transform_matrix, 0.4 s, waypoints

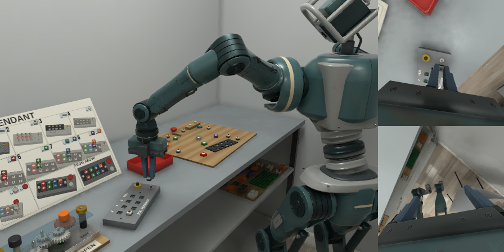R 358 -212 204, 0 0 -100, 0 -100 0, 110. L -6 654 76, 0 -1 -100, -43 -90 1, 12. Base. Camera -919 695 549, 93 -17 -33, -18 -98 0
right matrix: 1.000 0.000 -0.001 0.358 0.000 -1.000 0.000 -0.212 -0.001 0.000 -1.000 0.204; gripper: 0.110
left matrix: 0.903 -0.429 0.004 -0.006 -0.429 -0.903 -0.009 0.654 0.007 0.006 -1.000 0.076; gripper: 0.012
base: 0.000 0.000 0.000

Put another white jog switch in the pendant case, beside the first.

right matrix: 1.000 0.000 0.000 0.358 0.000 -1.000 -0.001 -0.212 0.000 0.001 -1.000 0.205
left matrix: 0.908 -0.419 0.002 -0.084 -0.419 -0.908 -0.008 0.718 0.005 0.006 -1.000 0.076; gripper: 0.000
